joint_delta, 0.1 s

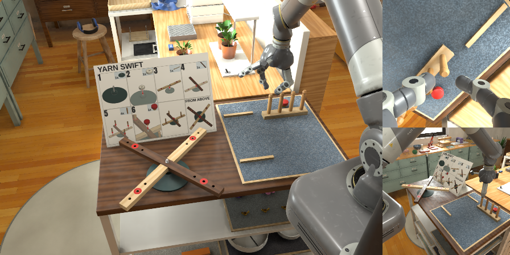R joints 8 48 -9 83 -2 55 -62, 693 -144 150, 6 3 -100, 90 42 7, 27, tips 0 -27 175, 30 123 158, 0 23 177, -30 124 157. Torso joints 855. Base. Camera -243 525 885, 73 -26 -64, -37 -93 -4

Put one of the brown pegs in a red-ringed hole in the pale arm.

R499499500502500497500505t500499501i500501499m500504501r500500500 B500500500
